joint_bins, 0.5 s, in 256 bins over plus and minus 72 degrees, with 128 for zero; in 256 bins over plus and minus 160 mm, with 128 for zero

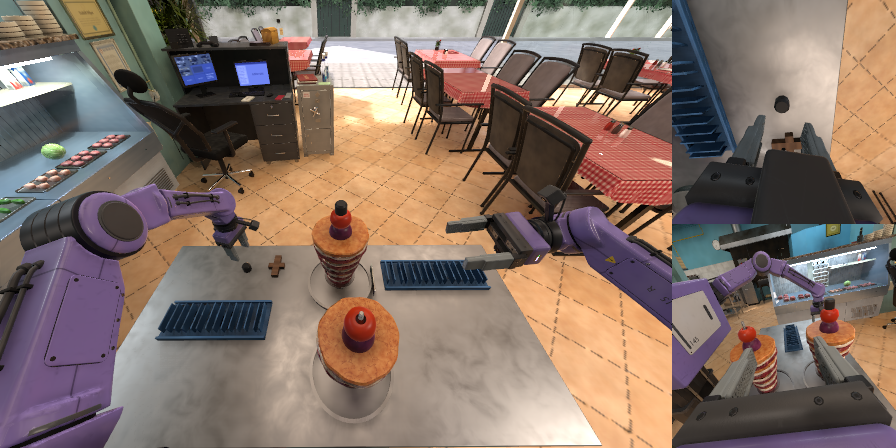R joints 160 94 23 112 10 -85 122, 416 -244 386, -1 99 -17, 100 1 0, 80. L joints 114 17 9 63 -3 -60 91, 618 334 110, 0 0 -100, 96 -26 0, 52. Torso joints 783. Base. Head 0 45. Camera 132 0 722, 71 0 -70, 0 -100 0

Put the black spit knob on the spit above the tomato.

128 127 128 128 128 128 127 218 122 128 128 126 127 132 126 136 128 128 128 128 128 128
